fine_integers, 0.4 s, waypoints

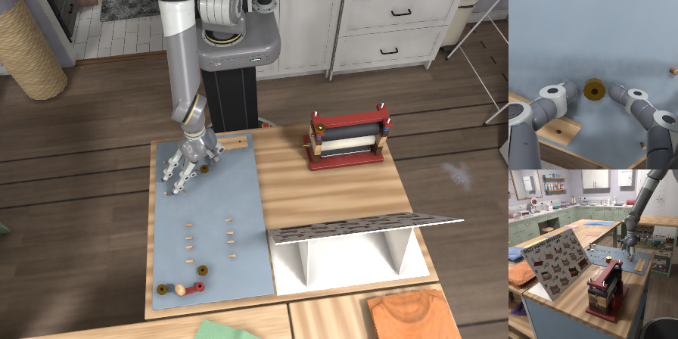R 457 -119 31, 0 0 -100, 50 -87 0, 37, tips 0 -32 176, 30 125 157, 0 29 178, -30 124 157. Base. Camera 1158 -5 1055, -54 4 -84, 13 99 -4
45732,-11908,3140,30308,8139,-79,3730,0,-3173,17551,3034,12454,15713,0,2887,17800,-3034,12447,15676,0,0,0

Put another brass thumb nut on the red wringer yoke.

45755,-11920,3031,30372,8159,11,2035,0,-2785,17550,3034,12498,15696,0,2482,17770,-3034,12401,15706,0,2,-1
